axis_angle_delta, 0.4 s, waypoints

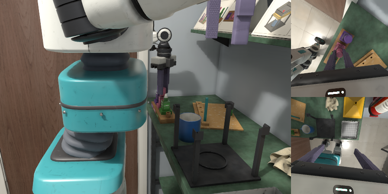R 277 -127 400, 0 0 -100, 0 -100 0, 128. L 248 470 105, 0 0 -100, 72 69 0, 26. Base. Camera 101 -575 427, 6 95 -32, 100 -6 1

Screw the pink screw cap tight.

right position: 0.0 0.1 0.0
left position: 0.0 0.0 -0.2; rotation: 0.00 0.00 -1.00 22.4; gripper: 1.9
base: 0.0 0.0 0.0
